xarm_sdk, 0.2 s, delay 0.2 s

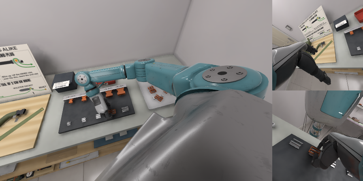R 374 -146 31, -17 -24 -96, -83 56 1, 11, tips 17 28 107, 18 65 108, 6 44 68. L 462 226 227, 0 0 -100, -100 0 0, 96, tips 15 12 123, 21 -106 124, 4 -106 125. Base. Head -49 52. Camera 110 -57 529, 41 -47 -78, -75 -66 0
right.set_servo_cartesian([373.9, -145.7, 30.7, 179.3, -17.1, -123.7])
right.set_gripper_position(101)
right.move_thumb(17.0, 27.7, 106.7)
right.move_index(17.6, 64.7, 107.8)
right.move_middle(6.1, 43.5, 68.3)
left.set_servo_cartesian([462.4, 226.3, 226.6, 180.0, 0.0, -90.0])
left.set_gripper_position(850)
left.move_thumb(15.2, 12.0, 123.1)
left.move_index(21.2, -105.7, 124.2)
left.move_middle(4.1, -106.2, 125.3)
base.move(0.0, 0.0, 0.0)
head.move(-48.7, 51.5)

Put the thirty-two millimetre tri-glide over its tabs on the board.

right.set_servo_cartesian([374.0, -144.3, 25.7, 179.4, -17.0, -123.7])
right.set_gripper_position(79)
right.move_thumb(16.9, 28.6, 105.8)
right.move_index(18.5, 61.7, 106.9)
right.move_middle(6.1, 43.5, 68.7)
left.set_servo_cartesian([462.4, 226.3, 226.8, 180.0, 0.0, -90.0])
